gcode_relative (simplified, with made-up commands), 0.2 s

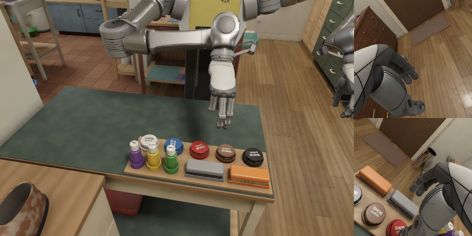R 672 -21 972, 3 -5 -100, 100 -5 3, 73, tips 11 7 134, 26 96 136, 7 96 135, -11 43 71. L 565 401 922, 0 0 -100, -100 -9 0, 42, tips 14 -21 135, 25 -80 135, 7 -80 135, -12 -81 131. Base. Camera 1193 -137 1376, -78 -2 -63, -2 100 0

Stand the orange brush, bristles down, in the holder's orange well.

T1 G91 G1 X-27.2 Y-25.9 Z7.0 A0.8 B-0.1 C1.3 S81.0
T1 M100 (thumb) 0.1 -3.0 0.0
T1 M100 (index) 0.0 2.7 0.0
T1 M100 (middle) 0.0 1.0 0.0
T2 G91 G1 X0.0 Y0.0 Z0.0 A0.0 B0.0 C0.0 S42.6
